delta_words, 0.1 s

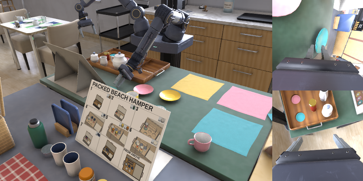R -413 527 1834, 28 90 -32, -76 0 -65, 109. L -144 670 1218, -61 54 -58, -40 -84 -37, 25. Base. Camera 711, -2 51 86, 100 3 0

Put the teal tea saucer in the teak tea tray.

L right 1 near 1 B500500500
